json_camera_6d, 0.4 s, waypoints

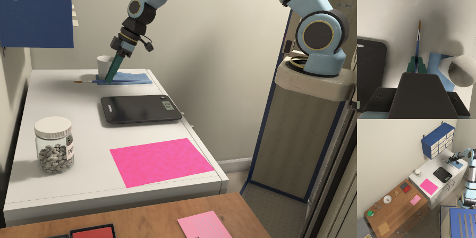R -233 -137 1053, -48 84 25, -37 -46 81, 7. Camera 428, 10 -88 -46
{"arm": {"position": [-0.233, -0.137, 1.053], "rotation": [-0.792, -0.294, -0.535, -0.373, -0.460, 0.806], "gripper": 0.007}}

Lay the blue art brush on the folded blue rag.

{"arm": {"position": [-0.200, -0.162, 1.105], "rotation": [-0.762, -0.259, -0.594, -0.448, -0.452, 0.772], "gripper": 0.004}}
